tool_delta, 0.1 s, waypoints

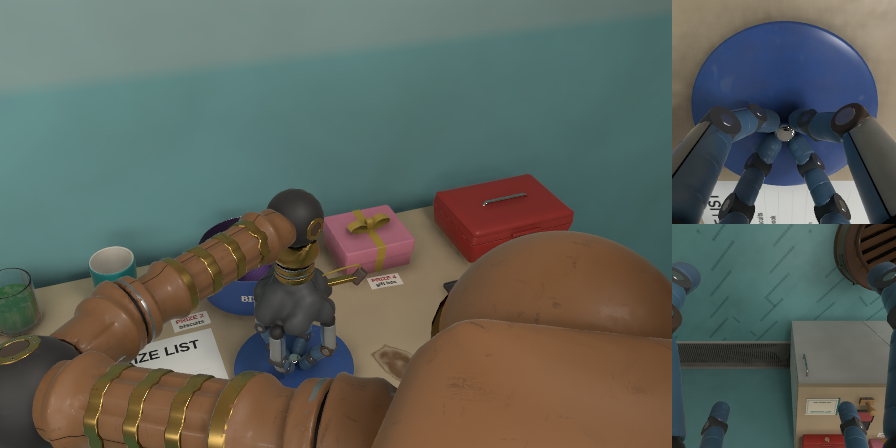R 898 487 482, 0 100 0, -92 0 39, 195, tips 0 -110 179, 109 0 179, 0 109 179, -109 0 179. L -33 838 750, 0 100 0, 92 0 -39, 19, tips 0 21 179, 19 0 180, 0 -17 180, -18 0 180. Camera 1756, 3 60 80, 100 -4 0

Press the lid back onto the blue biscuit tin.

R500500500500500500500 L500500500500500500482t500488495i484500491m500516490r517500491
